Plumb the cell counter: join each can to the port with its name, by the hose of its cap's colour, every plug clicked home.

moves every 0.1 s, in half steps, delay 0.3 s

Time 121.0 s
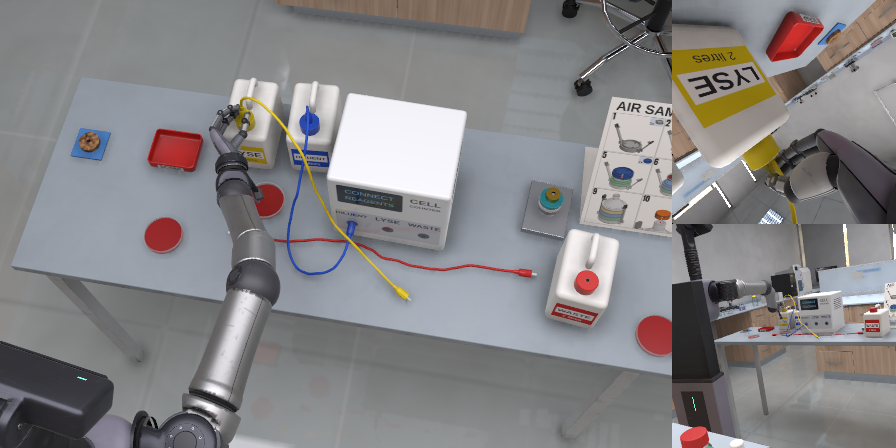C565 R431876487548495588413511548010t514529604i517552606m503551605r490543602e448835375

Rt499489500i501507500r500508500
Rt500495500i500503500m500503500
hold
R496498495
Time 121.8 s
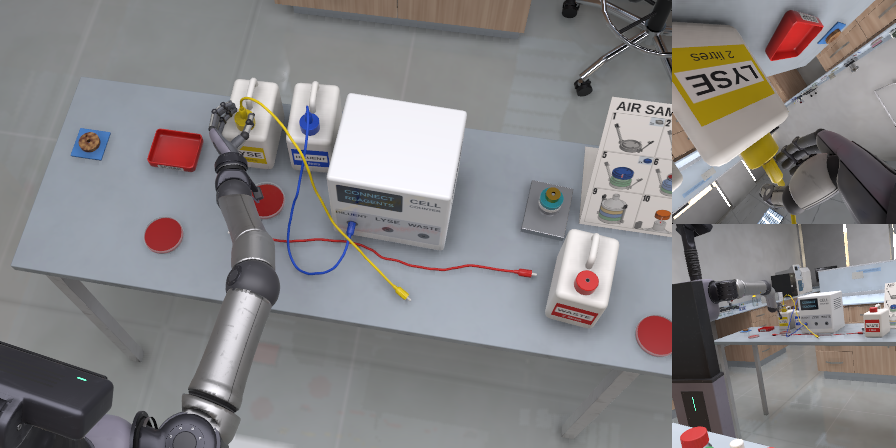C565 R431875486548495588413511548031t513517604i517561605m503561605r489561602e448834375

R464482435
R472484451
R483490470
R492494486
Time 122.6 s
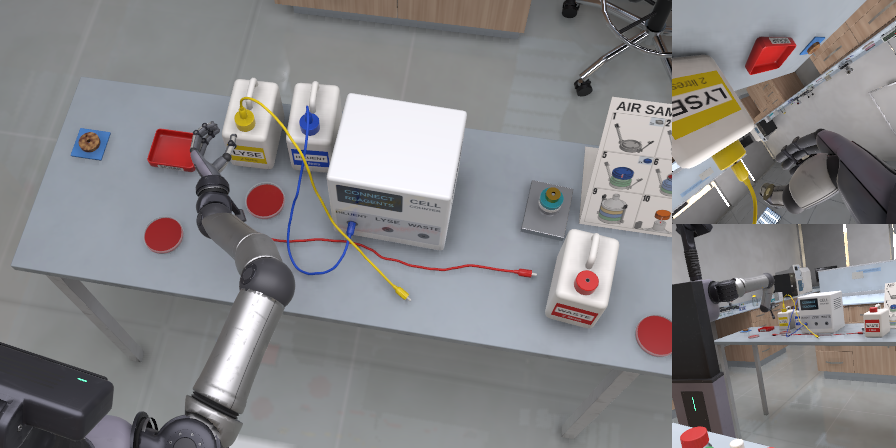C565 R423872472548495588413511548030t513518604i517561605m503561605r489561602e455825373

R519504533484500518500
R524508542479500522500
R526508545478500525500
R524506542479500522500
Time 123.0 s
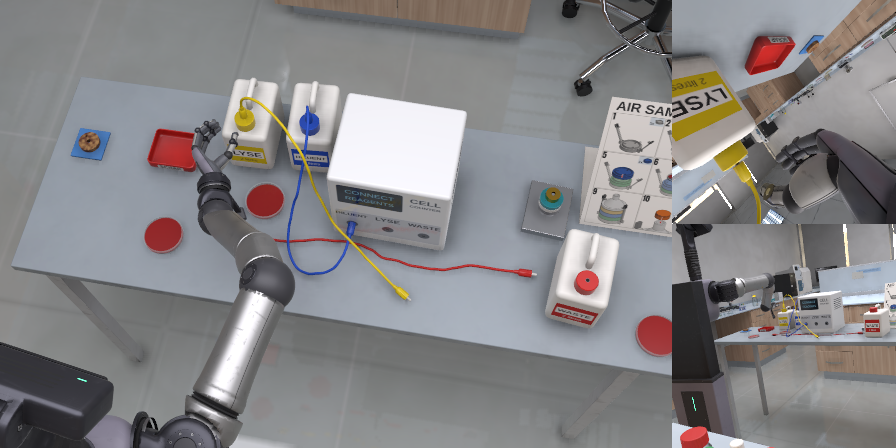C565 R424873474548499588413509548030t513518604i517561605m503561605r489561602e455825373

R522504536485500515500
R518504532491500510500
R513506525
R510504519
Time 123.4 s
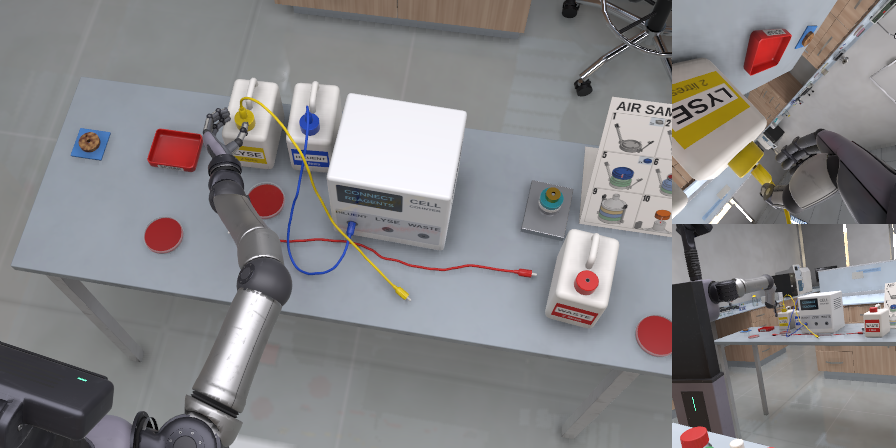C565 R429875482547517587412504547030t513518604i517561605m503561605r489561602e454827373

R507502510
hold
hold
R497496499
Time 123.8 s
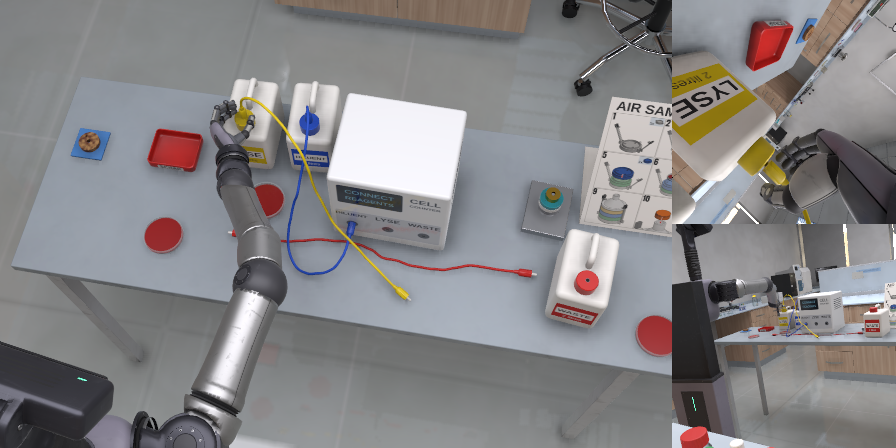C565 R432876487547520586412502547030t513518604i517561605m503561605r489561602e451831374

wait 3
Rt500503500i500495500m500496500r500495500
Rt500504500i500494500m500495500
Rm500495500r500495500
Rt500503501i500494500m500495500r500494500
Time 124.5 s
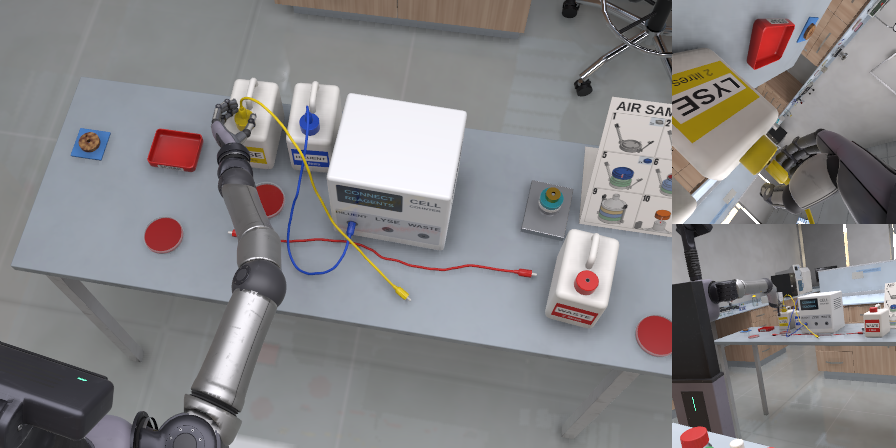C565 R432876487547520586412502547030t513518604i517561605m503561605r489561602e451832375

Rt500503501i500494500m500495500r500495500
Rt500503500i500494500m500495500r500494500
Rt500505500i500499500m500495500r500494500
Rt500506500m500495500r500494500
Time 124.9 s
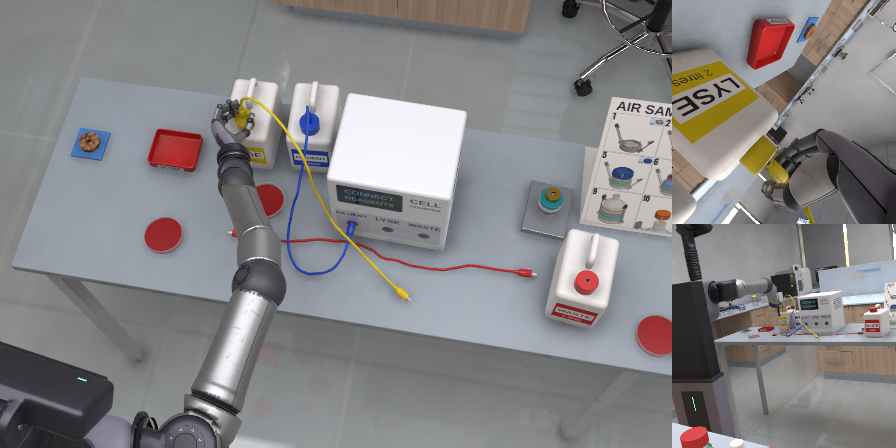C565 R432876487547520586412502547021t513522604i517555606m503555605r489555602e451832375

Rm500497500r500494500
Rt500504499i500495499m500498499
Rt501511496i500489497m500496498
Rt501519492i500485495m501493496r501496498
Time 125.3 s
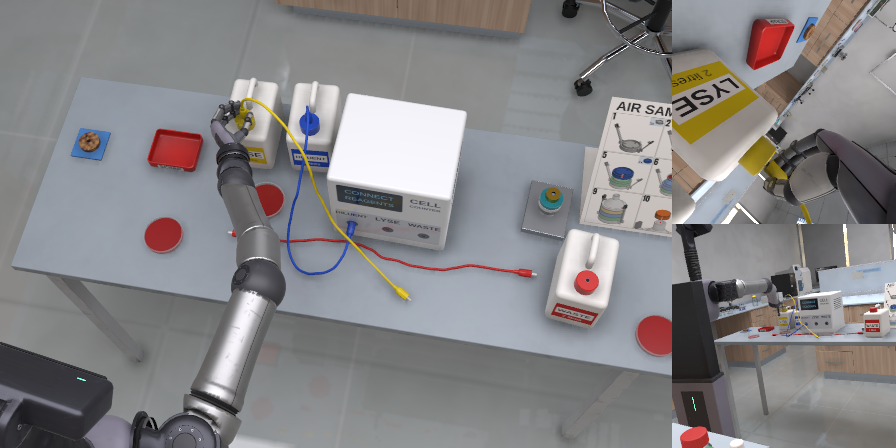C565 R431876487546520586412502547013t513526605i517553606m503551606r489548602e451832375

Rt502522491i499485494m501492496
Rt502522491i499484494m501492497r501496498
Rr500497499
hold
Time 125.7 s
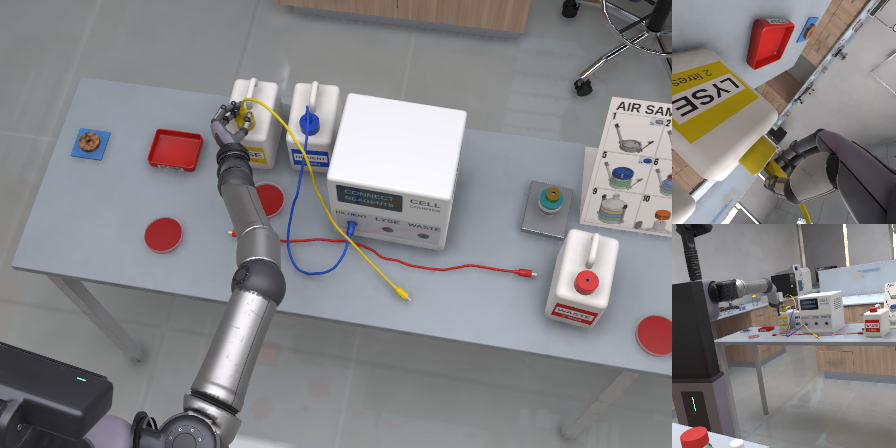C565 R432876487547520586412502547010t513528604i518551606m503550605r489544603e451832375

Rt502522491
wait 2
R499500498
R499504498
R499508498
R499512498
R500514500
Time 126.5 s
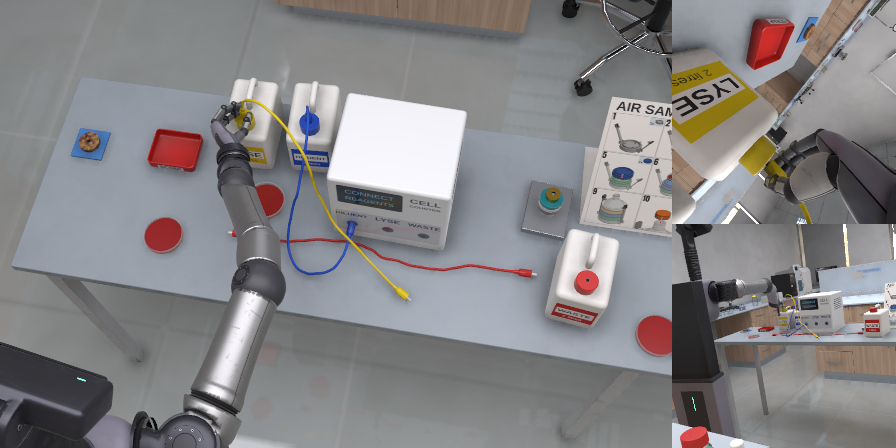C565 R432876487546520586412502547009t514528604i517551606m504549606r489544602e451832375

R500514500
R501514497
hold
R501516497
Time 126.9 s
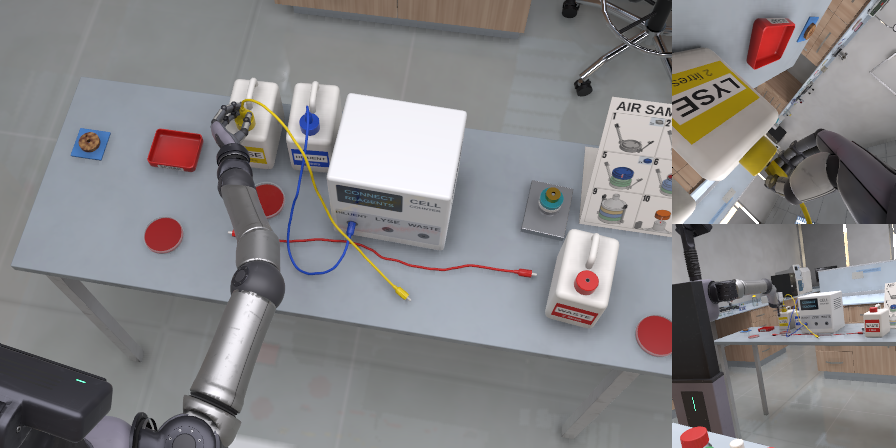C565 R432876487547519586412501547009t513528604i517551606m504549606r489544602e450833375

hold
hold
R500516500496498500500
hold
hold
